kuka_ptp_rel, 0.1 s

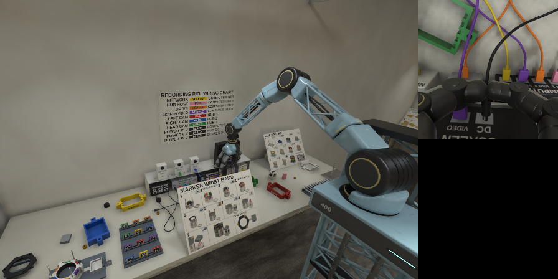R joints 101 61 19 82 -29 40 -68, 61 -779 935, -3 -3 -100, 100 -2 -3, 0, tips 0 -12 158, 30 95 176, 0 7 161, -30 95 176. Torso joints 692. Base. Camera 785 222 1636, -44 -81 -39, -89 46 5

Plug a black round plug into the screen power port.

PTP_REL {A1 -0.06, A2 0.05, A3 -0.04, A4 0.04, A5 -0.02, A6 -0.10, A7 0.07}
